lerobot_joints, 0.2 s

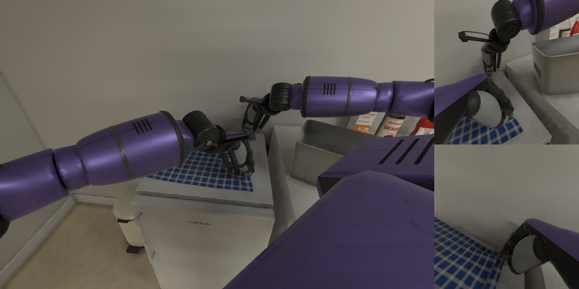R joints -28 94 25 115 42 -58 95, 749 -737 86, 31 8 -95, 69 -70 17, 0, tips 26 78 214, 36 99 219, 7 97 218, -22 95 213, -49 99 191. L joints 90 -19 -92 74 -109 46 -123, 516 -517 68, -29 -27 -92, -64 77 -3, 0, tips 26 -77 216, 38 -94 219, 7 -90 217, -22 -92 213, -48 -96 191. Torso joints 399. Head -38 34. Camera 131 -55 602, 65 -51 -57, -61 -79 1
{"right_j1.pos": -28.4, "right_j2.pos": 94.5, "right_j3.pos": 24.9, "right_j4.pos": 115.4, "right_j5.pos": 41.9, "right_j6.pos": -58.4, "right_j7.pos": 95.1, "right_grip.pos": 0, "right_thumb_x.pos": 26.2, "right_thumb_y.pos": 78.4, "right_thumb_z.pos": 214.2, "right_index_x.pos": 36.1, "right_index_y.pos": 99.4, "right_index_z.pos": 219.0, "right_middle_x.pos": 7.1, "right_middle_y.pos": 96.8, "right_middle_z.pos": 217.6, "right_ring_x.pos": -22.3, "right_ring_y.pos": 95.0, "right_ring_z.pos": 212.6, "right_little_x.pos": -48.6, "right_little_y.pos": 98.6, "right_little_z.pos": 191.2, "left_j1.pos": 90.4, "left_j2.pos": -18.9, "left_j3.pos": -92.2, "left_j4.pos": 74.1, "left_j5.pos": -109.1, "left_j6.pos": 45.9, "left_j7.pos": -123.3, "left_grip.pos": 0, "left_thumb_x.pos": 26.5, "left_thumb_y.pos": -77.4, "left_thumb_z.pos": 215.8, "left_index_x.pos": 37.8, "left_index_y.pos": -94.1, "left_index_z.pos": 219.4, "left_middle_x.pos": 7.4, "left_middle_y.pos": -89.9, "left_middle_z.pos": 217.5, "left_ring_x.pos": -21.7, "left_ring_y.pos": -91.7, "left_ring_z.pos": 212.9, "left_little_x.pos": -48.2, "left_little_y.pos": -95.9, "left_little_z.pos": 190.9, "t1.pos": 398.6, "pan.pos": -37.9, "tilt.pos": 34.0}

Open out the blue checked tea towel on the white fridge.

{"right_j1.pos": -28.3, "right_j2.pos": 94.7, "right_j3.pos": 24.4, "right_j4.pos": 115.3, "right_j5.pos": 41.8, "right_j6.pos": -58.1, "right_j7.pos": 95.4, "right_grip.pos": 0, "right_thumb_x.pos": 29.6, "right_thumb_y.pos": 97.8, "right_thumb_z.pos": 205.9, "right_index_x.pos": 35.3, "right_index_y.pos": 84.1, "right_index_z.pos": 213.6, "right_middle_x.pos": 7.4, "right_middle_y.pos": 92.2, "right_middle_z.pos": 215.6, "right_ring_x.pos": -22.3, "right_ring_y.pos": 95.0, "right_ring_z.pos": 212.6, "right_little_x.pos": -48.6, "right_little_y.pos": 99.1, "right_little_z.pos": 191.2, "left_j1.pos": 89.8, "left_j2.pos": -18.5, "left_j3.pos": -92.5, "left_j4.pos": 75.4, "left_j5.pos": -112.3, "left_j6.pos": 45.6, "left_j7.pos": -116.8, "left_grip.pos": 0, "left_thumb_x.pos": 29.6, "left_thumb_y.pos": -102.0, "left_thumb_z.pos": 205.6, "left_index_x.pos": 35.9, "left_index_y.pos": -77.7, "left_index_z.pos": 212.9, "left_middle_x.pos": 7.7, "left_middle_y.pos": -85.6, "left_middle_z.pos": 215.4, "left_ring_x.pos": -21.7, "left_ring_y.pos": -91.8, "left_ring_z.pos": 212.9, "left_little_x.pos": -48.2, "left_little_y.pos": -95.9, "left_little_z.pos": 190.9, "t1.pos": 400.0, "pan.pos": -37.9, "tilt.pos": 33.8}
